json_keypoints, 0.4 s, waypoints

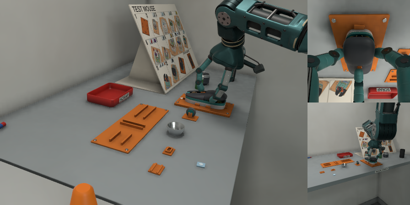R 224 -350 50, 21 -18 -96, 93 35 14, 52, tips 0 -39 154, 34 20 155, -21 12 152. Base. Camera 633 317 307, -31 -87 -38, -95 30 8
{"arm": {"points": [198.9, -327.8, 164.7, 190.8, -362.5, 44.5, 257.8, -337.3, 54.5], "thumb": [0.0, -38.9, 153.7], "index": [34.4, 19.8, 154.6], "middle": [-21.4, 12.4, 152.4]}, "base": [0.0, 0.0, 0.000]}

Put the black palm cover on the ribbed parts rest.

{"arm": {"points": [199.7, -328.4, 172.6, 198.8, -360.1, 53.5, 251.3, -340.3, 61.3], "thumb": [0.0, -26.2, 150.1], "index": [21.5, 12.5, 151.3], "middle": [-20.5, 12.4, 152.2]}}
